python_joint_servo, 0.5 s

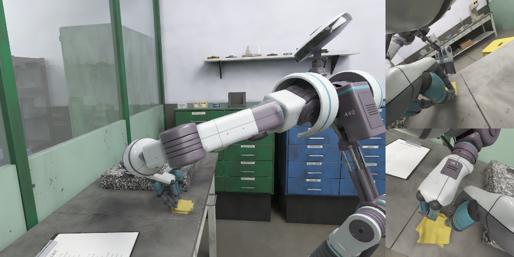R joints 89 -21 -88 76 54 -73 58, 439 524 883, -34 -2 -94, 69 67 -27, 0, tips 22 48 153, 26 69 155, 9 56 78. L joints 47 81 -43 90 121 -110 -129, 392 572 876, -25 -18 -95, 68 66 -31, 0, tips 22 -47 153, 25 -67 154, 9 -56 79. Torso joints 473. Camera -532 1104 1401, 80 -56 -19, -58 -81 -4
right.servo_j([1.559, -0.367, -1.538, 1.323, 0.948, -1.267, 1.015])
right.gripper.move(0.000)
right.move_thumb(0.022, 0.048, 0.153)
right.move_index(0.026, 0.069, 0.155)
right.move_middle(0.009, 0.056, 0.078)
left.servo_j([0.825, 1.421, -0.750, 1.568, 2.120, -1.912, -2.254])
left.gripper.move(0.000)
left.move_thumb(0.022, -0.047, 0.153)
left.move_index(0.025, -0.067, 0.154)
left.move_middle(0.009, -0.056, 0.079)
torso.move(0.473)

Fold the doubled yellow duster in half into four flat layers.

right.servo_j([1.570, -0.385, -1.554, 1.297, 0.918, -1.222, 1.021])
right.gripper.move(0.001)
right.move_thumb(0.023, 0.062, 0.149)
right.move_index(0.027, 0.056, 0.151)
left.servo_j([0.840, 1.391, -0.747, 1.510, 2.089, -1.945, -2.278])
left.move_thumb(0.023, -0.057, 0.149)
left.move_index(0.027, -0.058, 0.151)
left.move_middle(0.009, -0.055, 0.079)
